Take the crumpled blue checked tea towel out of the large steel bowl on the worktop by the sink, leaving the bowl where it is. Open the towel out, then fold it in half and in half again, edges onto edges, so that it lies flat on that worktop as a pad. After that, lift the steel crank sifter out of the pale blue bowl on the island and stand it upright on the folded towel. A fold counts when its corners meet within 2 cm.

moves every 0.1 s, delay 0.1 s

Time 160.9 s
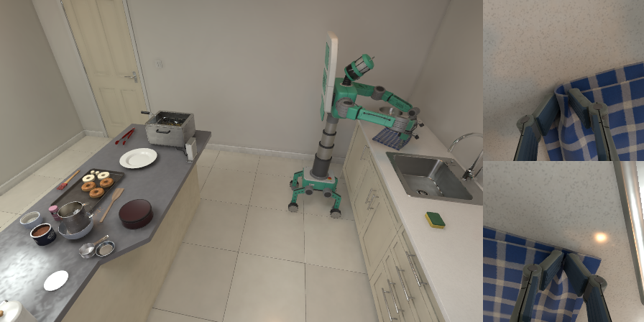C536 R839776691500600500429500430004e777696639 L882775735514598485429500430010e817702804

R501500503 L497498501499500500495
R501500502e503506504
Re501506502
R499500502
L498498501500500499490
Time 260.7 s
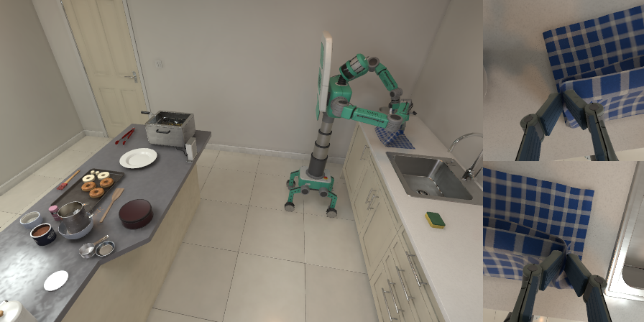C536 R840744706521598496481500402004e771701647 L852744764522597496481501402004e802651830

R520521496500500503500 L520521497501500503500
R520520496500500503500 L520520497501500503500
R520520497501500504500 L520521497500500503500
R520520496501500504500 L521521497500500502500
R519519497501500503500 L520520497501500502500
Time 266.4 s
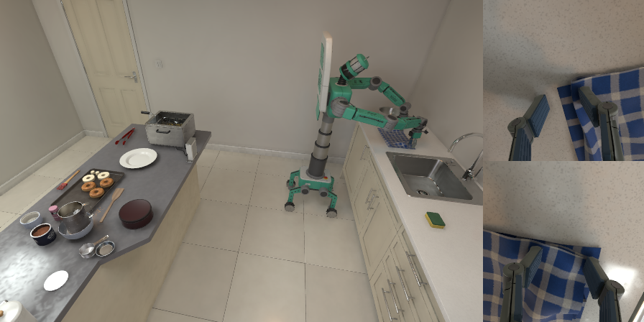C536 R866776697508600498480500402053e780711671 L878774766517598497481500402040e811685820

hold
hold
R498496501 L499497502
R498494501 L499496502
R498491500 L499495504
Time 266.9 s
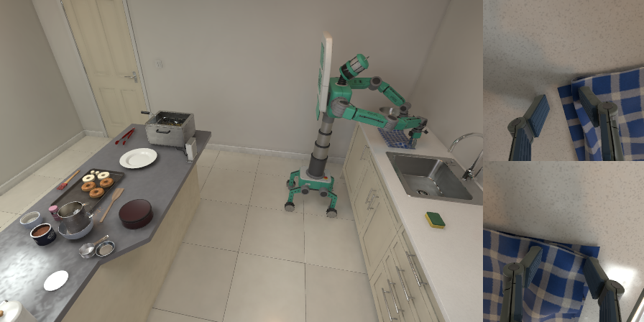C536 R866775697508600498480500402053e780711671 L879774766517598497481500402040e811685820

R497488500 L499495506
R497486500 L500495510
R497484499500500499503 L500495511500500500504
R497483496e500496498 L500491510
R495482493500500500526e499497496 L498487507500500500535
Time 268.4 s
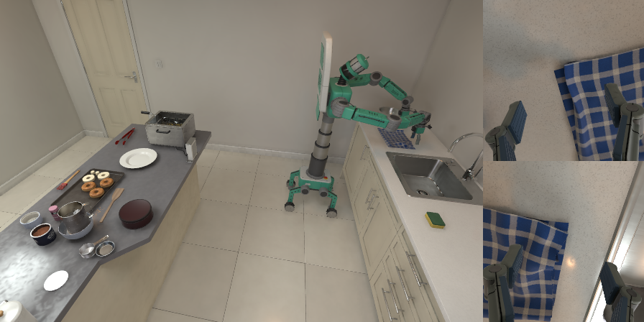C536 R860760688509600498480500402090e776704657 L875760765513599497481500402091e810675822

hold
hold
hold
R499498502
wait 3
R497499502501500500480 L499500501500500500480
R495500505501500500461 L499501500500500500460
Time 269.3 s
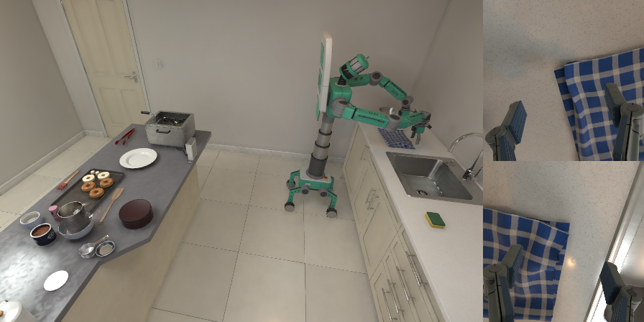C536 R861760689509600498480500402090e776704657 L875760765513599497481499402091e810675822

R493503509 L498504498
R491504512500500501460 L498507496500500500460
R490505513500500501460e502509506 L499509495500500501460
R490506514500499501460 L500509496500500501461
R490507514500500501466 L499508496
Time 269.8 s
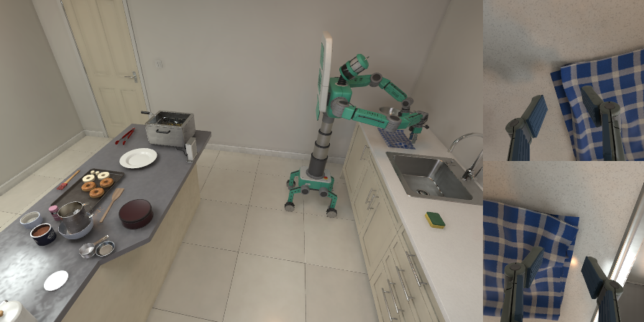C536 R857763694507600499481501402041e776707657 L875764763512599497481500402023e810679819

R490506515500500501476 L499508495500500501496
R490506513 L499509496
R491507511500500501500 L499509497e501519491
R495508507 L499508500501500500500e500517494
R497509504 L499507502
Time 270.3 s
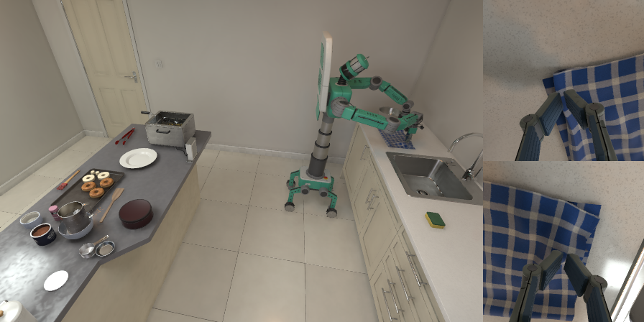C536 R853767700506600499481500402006e776709658 L875769760510599497481499402006e810685816

R499509500 L499507504
R500510498 L498507504
R501510498 L498506504
R501510498 L499506505
R501507498 L499505504
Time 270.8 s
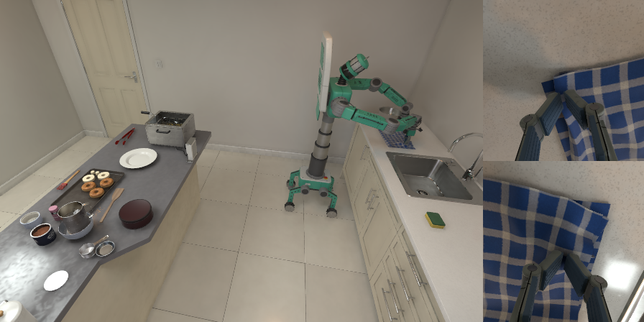C536 R853773699506600499481500402006e776712659 L875774761510599498481500402006e810688816

R500504499e501507506 L499502503
L498500502
hold
hold
hold
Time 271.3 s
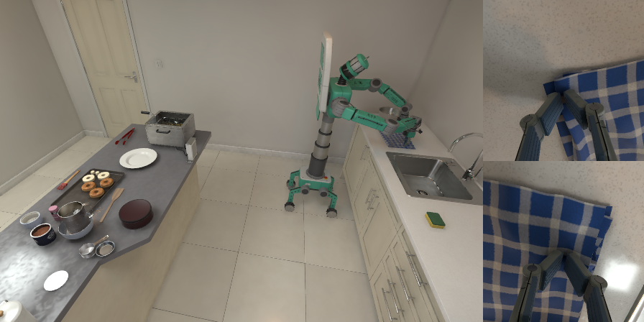C536 R854775699506600499481500402006e776713659 L876775762510599498481500402006e810688816

hold
R499495500 L498495501
R499491500500500500514 L498492501500500500515
R498486500 L498486501
R498482498500500500540 L497482502500500500540
R499479494500500500540 L495478503500500500540
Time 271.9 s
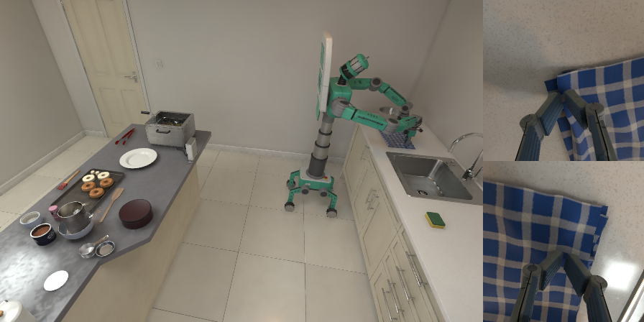C536 R854771698506600499481500402006e776710658 L875771762511599498481500402006e810685817

R499477490500500500540 L493478504500500500540
R498477487500500500540e499492495 L491476505500500500540
R499476484500500500540e499492495 L490476506500500500540
R499478483500500501530e498493496 L489477506500500500540
R499479484 L490480506500500500540
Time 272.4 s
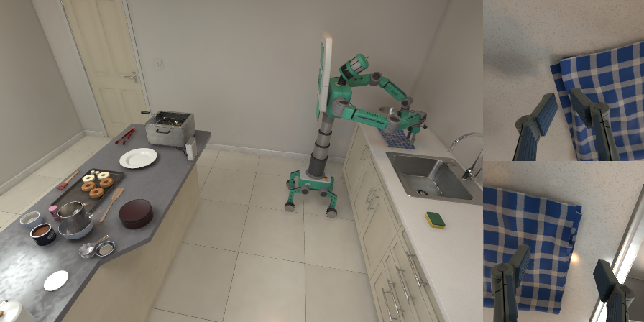C536 R854760691505600499481500402091e774705653 L871759764511599498481500402044e809674823

R499484489 L492484504500500501540
R499488492 L495489504500500501532
L497494502
hold
hold
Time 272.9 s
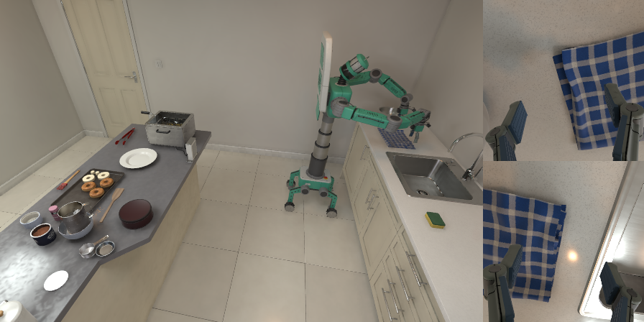C536 R854755687505600499481500402091e774703652 L870755766510599498481500402091e809670825

R498498501
hold
L498499501499500500484
L499501500
L501503499500500499469
L504508498
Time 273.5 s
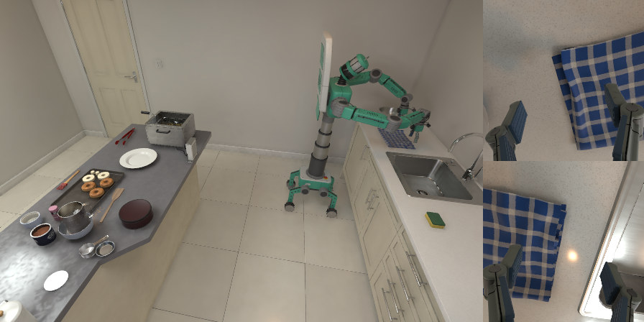C536 R854755687505600499481500402091e774703652 L870756765510599497481499402091e809670824

L505511497500500500460
L506514496500500500475e504525489
L507514495500500500480
L507515495
L507514495499500499497
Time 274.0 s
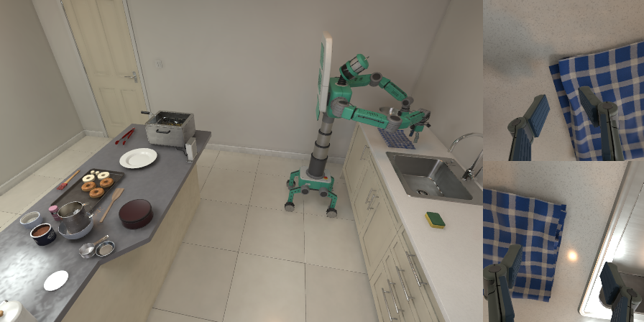C536 R854755687505600499481500402091e774703652 L873763763510600498481500402028e810680819

L506513496
L504513497
L502512499
L500511500
L499510500
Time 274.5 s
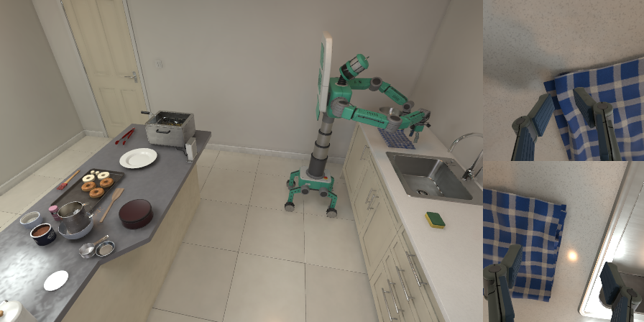C536 R854755687505600499481500402091e774703652 L877770761510599497481499402028e810687815

L499509501
L499507502
L498504502
hold
hold
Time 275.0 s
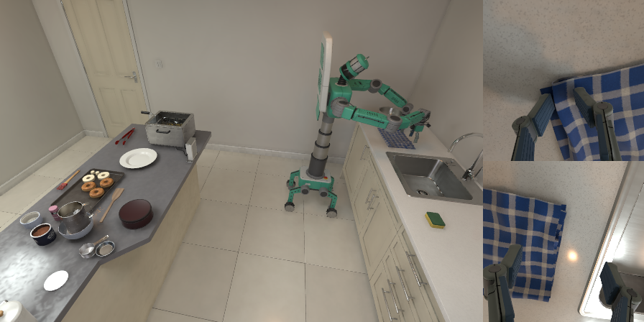C536 R854755687505600499481500402091e774703652 L877775760511599497481499402028e810689814

L499498502
L499498502500500500494
hold
hold
hold
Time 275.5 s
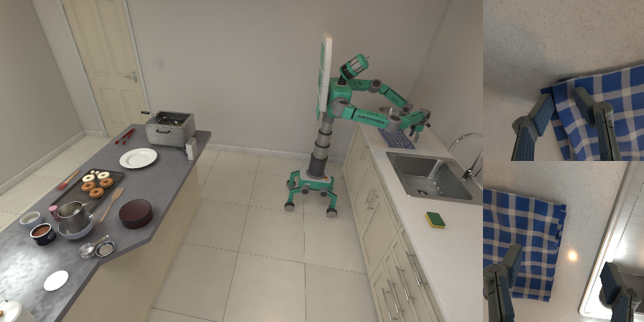C536 R854755687505600499481500402091e774703652 L877775760511599497481499402027e810690814

hold
hold
L498499502500500500494
hold
L499498503500500500494
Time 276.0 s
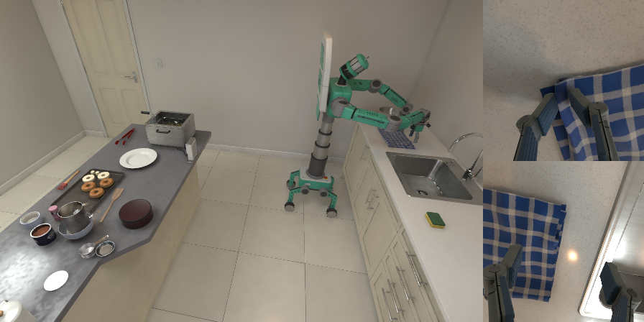C536 R854755687505600499481500402091e774703652 L877775761510599498481500402016e810690814

L499498503
L498498503
L498498503
L499498503500500500491
L499498503
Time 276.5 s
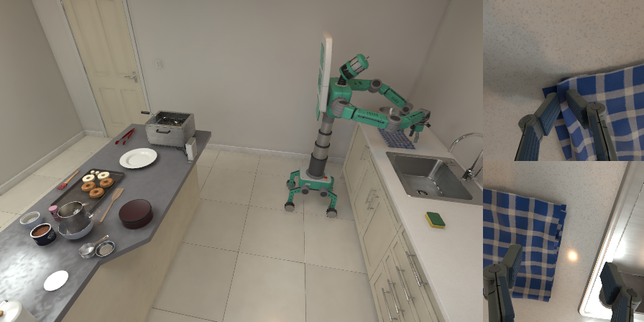C536 R854755687505600499481500402091e774703652 L877775761510599498481500402003e810690815

hold
hold
L498498502
hold
hold
hold
hold
hold
L498498502
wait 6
L497498505
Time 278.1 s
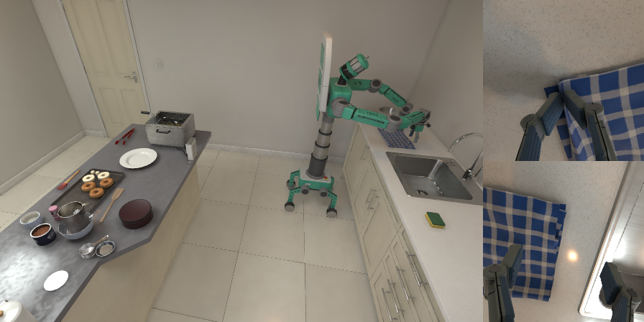C536 R854755687505600499481500402091e774703652 L877775762510599498481500402003e810689815

L496498508
L497497510
L497498509
L498498506
L498498503
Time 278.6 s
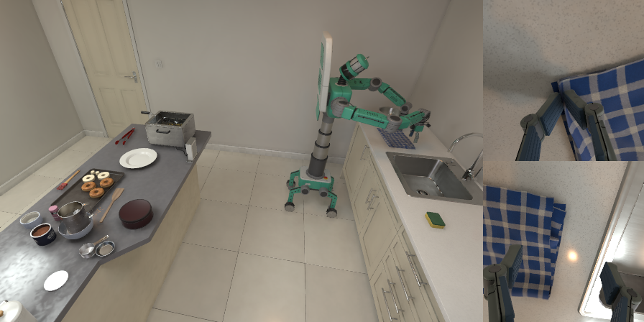C536 R854755687505600499481500402091e774703652 L876775765510599498481500402003e811687818

hold
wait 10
R501501503500500500486 L499498502500500499510
R503504506500500500471 L499498502500500499509
R506508511500501500500 L499498503
R509511514500502499460 L499499504500500500514
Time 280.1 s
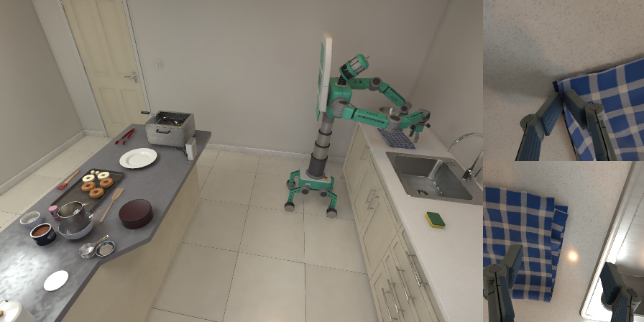C536 R856757689505600499480500402080e775703654 L876774765511599498481500402014e811686819

R511513516500502499467 L499498505
R512514516499502500478 L499498505500500500512
R512515516499502500500 L500498505
R511515516500503499497 L499499505
R510514514 L499499504
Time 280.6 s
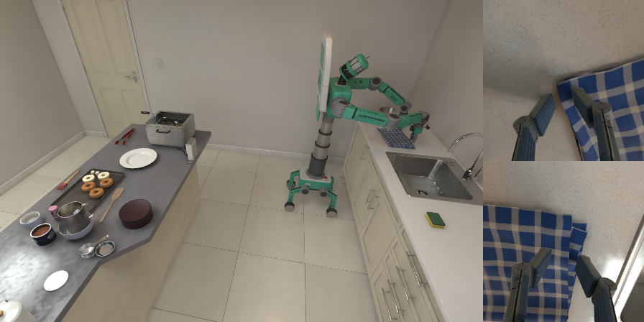C536 R863766697505600499476500403032e780706667 L877775767511599498480500402025e811686820

R508514512500502499500 L499498503
R505513508
R501512504e504510519 L498498502
R499510502e503510515
R498510501
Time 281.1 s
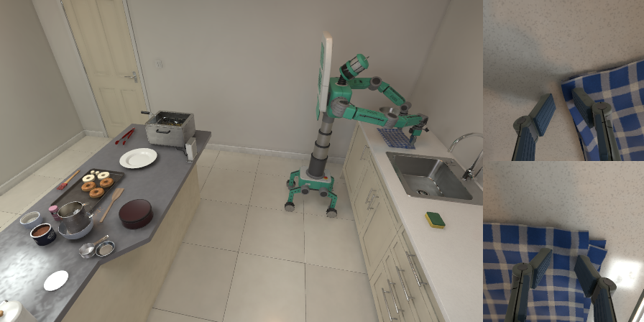C536 R866773701505600499474500403032e782710676 L877774768511599498481500402025e811686821

R498507500
R497504500
R497501500
hold
hold
